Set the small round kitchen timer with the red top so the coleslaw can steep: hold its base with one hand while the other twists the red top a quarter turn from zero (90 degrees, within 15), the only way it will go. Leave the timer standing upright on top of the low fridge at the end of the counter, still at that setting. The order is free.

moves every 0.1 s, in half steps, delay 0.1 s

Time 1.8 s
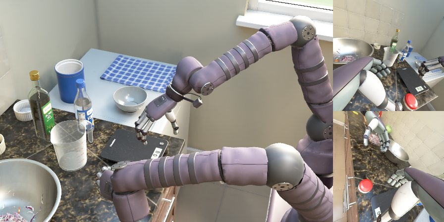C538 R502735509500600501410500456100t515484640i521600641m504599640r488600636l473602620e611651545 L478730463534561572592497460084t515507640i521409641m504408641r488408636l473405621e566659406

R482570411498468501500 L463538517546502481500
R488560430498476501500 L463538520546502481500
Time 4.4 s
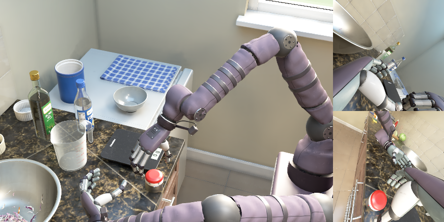C538 R498750492500600500420500440089t515491640i521594641m504595640r488594636l473598621e597658541 L464742472544500590590500456084t515507640i521409641m504408641r488408636l473405621e537695401

R501558502t499500500i500499500m500500501
R501552502t500509501i500494500m500499500
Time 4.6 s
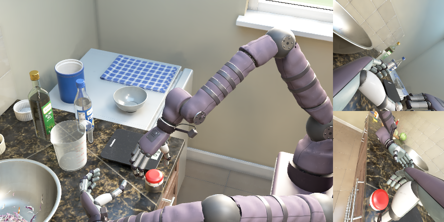C538 R498754492500600500420500439085t515493640i521592641m504593640r488592636l473595621e595659541 L464742472544500590590500456084t515507640i521409641m504408641r488408636l473405621e537695401

R503538500t500499500i500499500
R504524502t501511501i500494500m500495499
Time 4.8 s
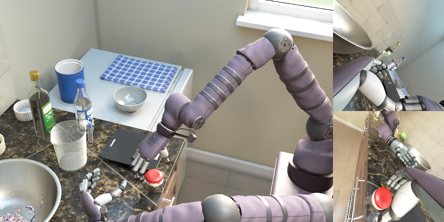C538 R498759492500600500420500440081t515495640i521590641m504593641r488591636l473593621e593660540 L464742472544500590590500456084t515507640i521409641m504408641r488408636l473405621e537695401

R501510502t500497499i500501500m500497500
Rt500497499
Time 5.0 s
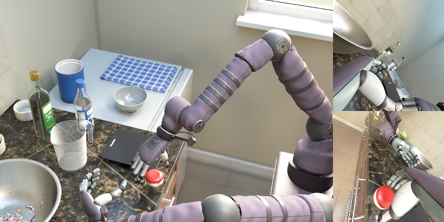C538 R498761492500600500420500440077t515497641i521588641m504591640r488590636l473593621e592660539 L464742472544500590590500456084t515507640i521409641m504408641r488408636l473405621e537695401

R501500502
hold
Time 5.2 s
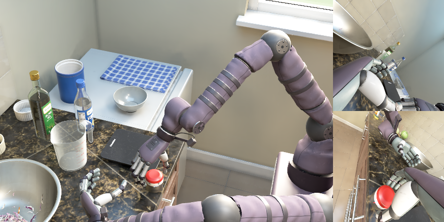C538 R498762492500600500420500440077t515496640i521588641m504589640r488590636l473593621e592661539 L464742472544500590590500456084t515507640i521409641m504408641r488408636l473405621e537695401

hold
Rt500512500i500488500m500488500r500488500l500488500
hold
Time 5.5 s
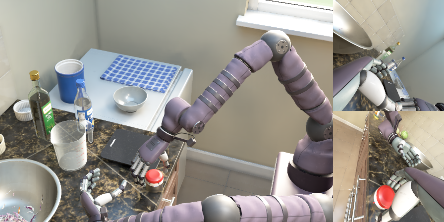C538 R498762492500600500420500440079t515495640i521589641m504589640r488590636l473593621e592661539 L464742472544500590590500456084t515507640i521409641m504408641r488408636l473405621e537695401

Rt500511500i500488500m500488500r500488500l500489500
Rt500507500i500500499m500495500r500495500
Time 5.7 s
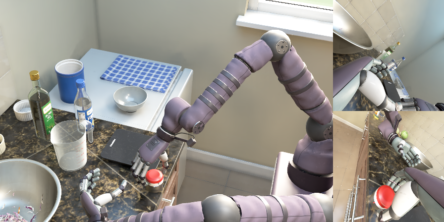C538 R498762492500600500420500440061t515504640i521580641m504580641r488581636l473583621e592661539 L464742472544500590590500456084t515507640i521409641m504408641r488408636l473405621e537695401

Rt500501500i500497499m500499499r500495500l500495500
Rt501516499i499489498m500496498
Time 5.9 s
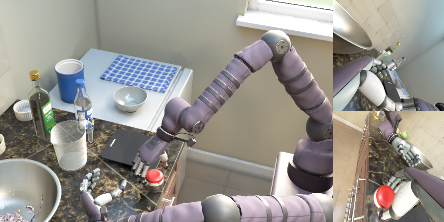C538 R498762492500600500420500440057t515505640i521578641m504577641r488576636l473579621e592661539 L464742472544500590590500456084t515507640i521409641m504408641r488408636l473405621e537695401

Rt502530496i499481496m500491497
Rt502535494i499479495m500490497
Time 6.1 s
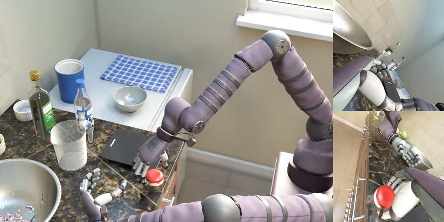C538 R498762492500600500420500440056t515507640i521578640m504577640r488573636l473576621e592661539 L464742472544500590590500456084t515507640i521409641m504408641r488408636l473405621e537695401

R503490500t502536493i499476494m500487497r500498500l500498500
R503476500t503537492i499475494m501486497r500496500l500496500
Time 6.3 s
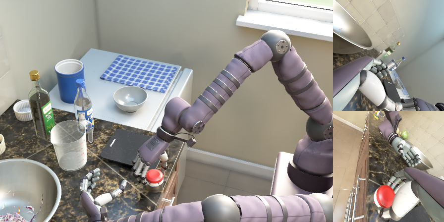C538 R498762492500600500420500440054t515508640i521578640m504577640r488573636l473576621e592661539 L464742472544500590590500456084t515507640i521409641m504408641r488408636l473405621e537695401

R498450507 L506498508
R491418519t502536492 L513498520
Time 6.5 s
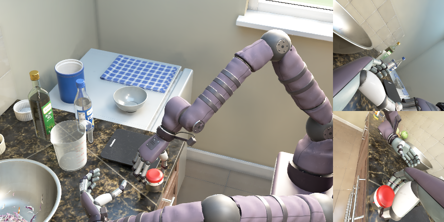C538 R498760492500600500420500440054t515508640i521578640m504576640r488570636l473573621e592660539 L464742472544500590590500456084t515507640i521409641m504408641r488408636l473405621e537695401

R479398538t502534493i499476495m500487497 L525496544
R464394562t502531494i499477495 L539496573
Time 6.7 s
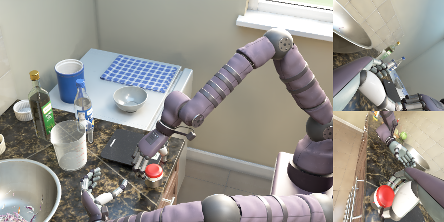C538 R497754494500600500420500440054t515508640i521578641m504576641r488569636l473572621e594660541 L464742473544500590590500456084t515507640i521409641m504408641r488408636l473405621e537695402

R451404581t501529495i499478495m500488497 L552496598
R444414589t501526496i498481496m501489497 L561498616
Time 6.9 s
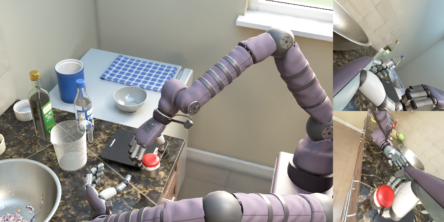C538 R494745499500600500420500440054t515508640i522578641m504576641r488569636l473572621e596659544 L467742479544500590590500456084t515507640i521409641m504408641r488408636l473405621e537693402

R451430581t501524496m501490497 L563500622
R464448562t501522497i499482497 L567498624
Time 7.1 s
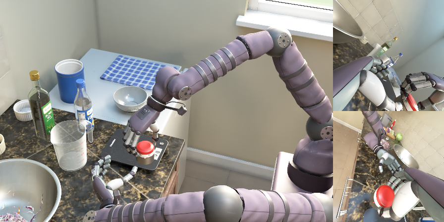C538 R489738506500600500420500440054t515508640i521578641m504576641r488569636l473572621e595661547 L472742489544500590590500456084t515507640i521409641m504408641r488408636l473405621e538690404

R479466538 L563498615
R490482520t501522497 L554496600e498488534
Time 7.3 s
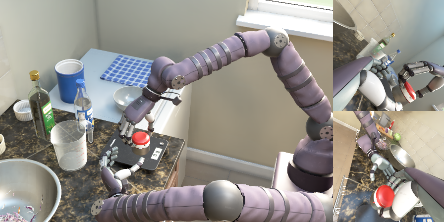C538 R485735511500600500420500440054t515508640i521578641m504576641r488569636l473572621e594663549 L477742499544500590590500456084t515507640i521409641m504408641r488408636l473405621e538689406

Rt501521497i499484496m500491498 L540498575e497492530
Rt501520497 L528498549
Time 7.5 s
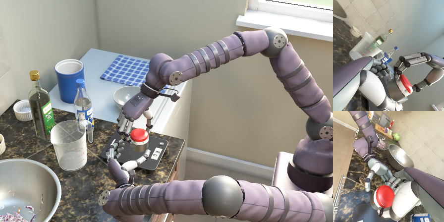C538 R484733513500600500420500439054t515507640i522577641m504576641r488569636l473572621e593663550 L482742507545500590590500455084t515507640i521409641m504408641r488408636l473405621e538687409

Rm500492498 L517498527
Rt501519498i499485497 L508498511
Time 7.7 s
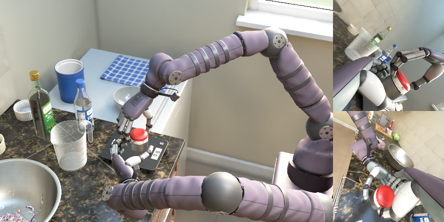C538 R484733513500600500420500439054t515507640i522578641m504576641r488569636l473572621e593664550 L484742511545500590590500455084t515507640i521409641m504408641r488408636l473405621e538687411

hold
hold
